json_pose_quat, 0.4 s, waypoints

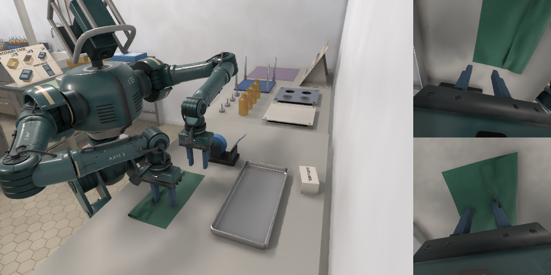R 424 -102 895, 0 0 -100, -96 -27 0, 44. L 406 77 922, 0 0 -100, -96 -26 0, 44. Base. Camera 933 -485 1440, -57 67 -48, 77 63 -5
{"right": {"position": [0.424, -0.102, 0.895], "rotation": [0.002, -0.796, 0.606, 0.000], "gripper": 0.044}, "left": {"position": [0.406, 0.077, 0.922], "rotation": [0.001, -0.795, 0.607, 0.000], "gripper": 0.044}, "base": [0.000, 0.000, 0.000]}

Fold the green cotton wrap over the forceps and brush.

{"right": {"position": [0.424, -0.103, 0.901], "rotation": [-0.004, -0.796, 0.606, 0.001], "gripper": 0.047}, "left": {"position": [0.410, 0.074, 0.922], "rotation": [-0.002, -0.795, 0.607, 0.004], "gripper": 0.039}}
